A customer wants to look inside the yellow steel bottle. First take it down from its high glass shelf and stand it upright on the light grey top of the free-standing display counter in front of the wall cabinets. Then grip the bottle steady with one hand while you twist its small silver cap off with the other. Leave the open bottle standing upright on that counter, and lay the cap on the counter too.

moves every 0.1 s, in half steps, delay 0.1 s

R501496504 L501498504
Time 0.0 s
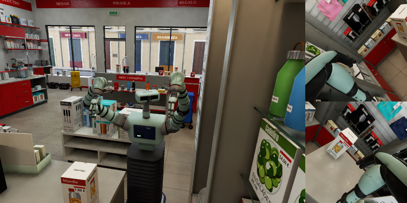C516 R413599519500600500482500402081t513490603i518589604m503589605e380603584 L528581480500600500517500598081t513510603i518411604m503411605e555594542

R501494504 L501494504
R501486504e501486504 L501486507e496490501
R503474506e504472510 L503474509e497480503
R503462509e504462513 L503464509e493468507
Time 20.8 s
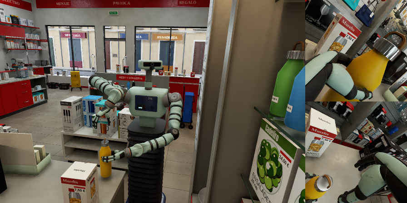C516 R429610497499600500419499441069t513499605i518579605m503580605e400555567 L434656492402508518518500598058t513496605i518425605m503425605e541643546

R510518496500506500500 L503518503
R514526492500508500500 L501520501
R516532490500508500500 L501518501
R516534490500508500500 L501512504
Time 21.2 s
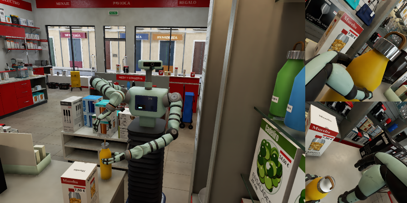C516 R431615495500600500417500444069t513499605i518579605m503580605e402557565 L434661492402508518518500598058t513496605i518425605m503425605e540644547

R514532492500506500500 L501506504t503469495i499520498m500511499
R513526493499506499500 L503506503t500489500i499507500m500504500
R510520496499506499500 Lt498501500i499500500m499500500
R506512497 Lt498502500i499499500m499499500
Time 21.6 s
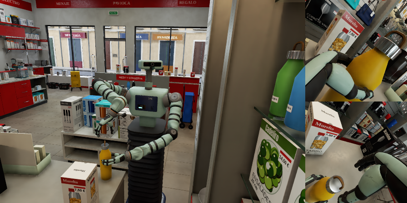C516 R434622493500600500414500449069t513499605i518579605m503580605e406560561 L434662492402508518518500598060t515496605i519424605m504424605e539644548

Lt498502500i499499500m499499500
Lt499501500i500498500m500498500
R501496504 Lt499505499i500495500m500495500
Lt499510499i500492500m500490500
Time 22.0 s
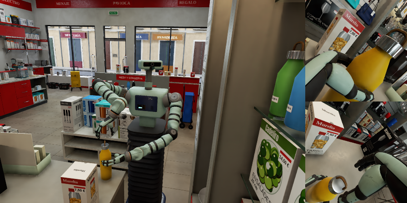C516 R434623492500600500414500450069t513499605i518579605m503580605e407562560 L434663492402508518518500598065t513499605i518422605m503422605e539644548

Lm500490500
Lt500505500i499495500m500495500
L501496504i499499500m500500499
Lm500502500
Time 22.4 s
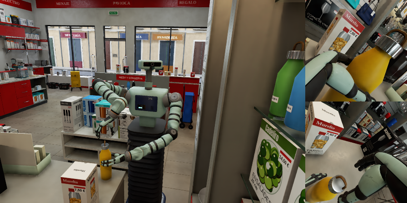C516 R435623492500600500414500450069t513499605i518579605m503580605e407561560 L434663492402508518518500598081t512509604i518413605m503412605e539644548

hold
Lt500499500
hold
R500504503i500499500 L499496504500500503500
R500520503t500509501i500494501m500496500 L493496504501500510500
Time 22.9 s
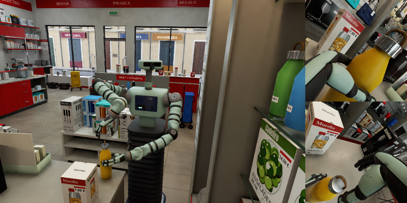C516 R434624492500600500414500450069t513499605i518579605m503580605e407561560 L434663492402508518518500598081t513507604i517414605m503414605e539645548

R500536503t500501500i500498500m500498500 L491498506501500513500
R500544503t500507500i500495500m500497500 L494500506501500510500
R500546503t500518499i500488500m500494500 L497498503t500492501i500499500m500506500
R501540501t500501500i500499500m500498500 L499496504t500487501m500511500
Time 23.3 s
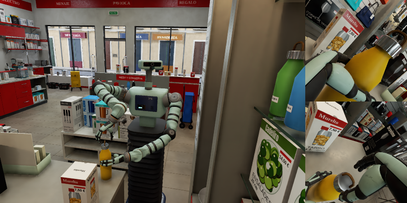C516 R434632492500600500414500450059t513505605i518574606m504577605e407565558 L432663492402500518518500598081t513507604i517414605m503414605e536646550

R503534503t500493499i500505499m500501500 Lt500487500m500512500
R501526504i500508499 Lt500490500m500512500
R501516504t500507499i500492500m500493500 Lt500502500i500501501m500501500
R501508504t500512500i500487500m500488500 Lt500487500i500511502m500505499
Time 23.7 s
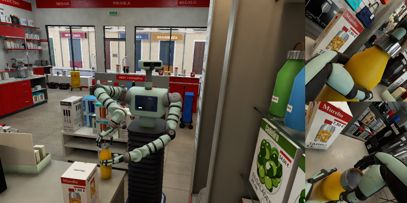C516 R434640492500600500414500450061t513503604i518576605m504577605e407570557 L432663492402500518518500598066t513497605i517413605m503423606e536646550

R501502501t500512500i500488500m500488500 Lt502470497i500521504m500509499
R501498501t500511500i500499500m500488500 Lt503459491i499526502m500513498
Rt500499500i500499500m500500499 Lt503458491i499522501
Rt501513497i500490498m500496498 Lt503458490m500513498
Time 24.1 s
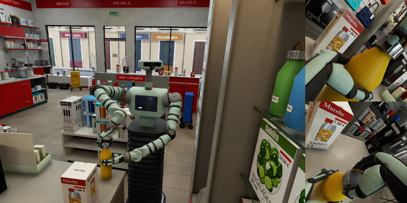C516 R434641492500600500414500450040t513514605i518566606m503566606e407571556 L432663492402500518518500598060t513496605i517422607m503425605e536646550

Rt502526493i499480496m500491497 Lt503460491m500514498
Rt503537486i499474492m500486496
R501496504500498500500t503535487 L501498501
R501496504500496500500t503536486i499473492m501484496
R501496504500494500500 L501500501
